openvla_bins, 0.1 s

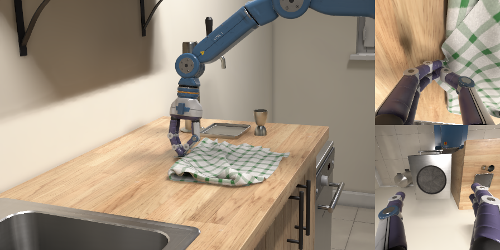R 375 -466 1904, 4 97 23, -40 23 -89, 126, tips 0 -75 146, 12 74 147, -12 74 147. L -14 70 1462, -9 99 9, 91 12 -40, 0, tips 0 3 144, 12 0 145, -12 -1 147. Camera 1340, -4 -97 -23

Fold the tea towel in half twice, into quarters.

128 128 128 128 128 128 255 128 128 128 128 128 128 128 128 128 132 122 126 130 124 127 0 128 128 128 128 128 128 128 128 128
